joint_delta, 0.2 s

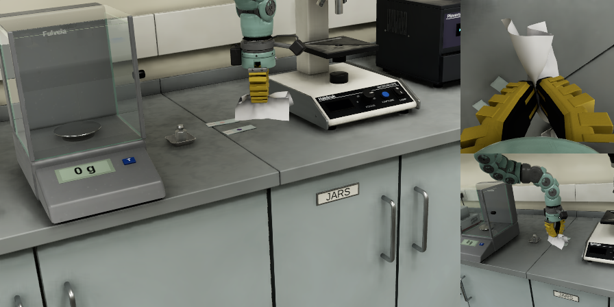R joints 49 -8 -24 28 -43 -27 -123, 394 -68 95, 0 1 -100, -85 52 1, 0. Torso joints 939. Camera -857 555 496, 86 -37 -35, -42 -91 -6

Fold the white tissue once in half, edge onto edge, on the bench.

R500500500500500500500499
